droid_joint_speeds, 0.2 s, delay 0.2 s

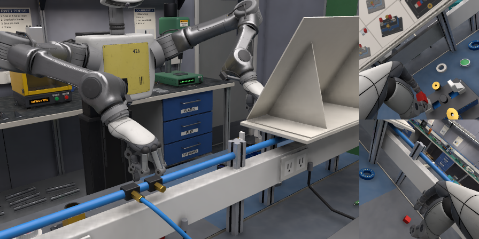R joints 85 66 -91 84 89 -39 21, 793 -354 141, 0 0 -100, 95 32 0, 32, tips 15 26 134, 26 75 136, 7 75 136, -11 43 71. L joints 106 61 -119 118 51 -49 101, 675 184 141, 0 -1 -100, -100 -3 0, 7, tips 16 -34 134, 17 -65 135, 7 -49 68, -11 -47 60. Torso joints 705. Camera 1452 -762 501, -76 59 -27, 62 79 -2

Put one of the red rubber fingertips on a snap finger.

[0.00, 0.00, 0.00, 0.00, 0.00, 0.00, 0.00, 0.68, 0.000, 0.000, 0.000, 0.000, 0.000, 0.000, 0.000, 0.000, 0.000, 0.000, 0.000, 0.000, -0.02, -0.01, 0.00, -0.01, -0.02, 0.00, 0.01, 1.00, 0.000, 0.000, 0.000, 0.000, 0.000, 0.000, 0.000, 0.000, 0.000, 0.000, 0.000, 0.000, 0.000]
